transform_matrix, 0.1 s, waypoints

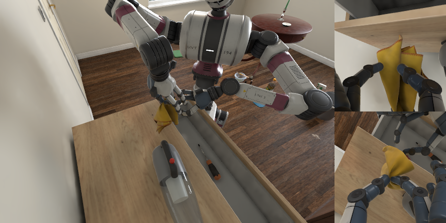R 506 -118 379, -26 -1 -97, 14 99 -5, 0, tips 0 -9 145, 23 78 145, 0 8 147, -23 77 145. L 438 -72 282, 36 -81 -47, 91 41 0, 24, tips 0 22 145, 23 -103 129, 0 -20 146, -23 -101 131. Camera 962 45 826, -65 -21 -73, -31 95 0
right matrix: -0.955 0.141 -0.260 0.506 0.150 0.989 -0.014 -0.118 0.255 -0.052 -0.966 0.379; gripper: 0.000; thumb: 0.000 -0.009 0.145; index: 0.023 0.078 0.145; middle: 0.000 0.008 0.147; ring: -0.023 0.077 0.145
left matrix: -0.194 0.912 0.360 0.438 0.429 0.409 -0.805 -0.072 -0.882 -0.001 -0.471 0.282; gripper: 0.024; thumb: 0.000 0.022 0.145; index: 0.023 -0.103 0.129; middle: 0.000 -0.020 0.146; ring: -0.023 -0.101 0.131

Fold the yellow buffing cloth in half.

right matrix: -0.955 0.142 -0.261 0.505 0.150 0.989 -0.012 -0.118 0.256 -0.051 -0.965 0.379; thumb: 0.000 0.018 0.128; middle: 0.000 -0.033 0.117
left matrix: -0.191 0.916 0.353 0.437 0.430 0.401 -0.809 -0.069 -0.882 -0.002 -0.470 0.283; ring: -0.023 -0.103 0.128
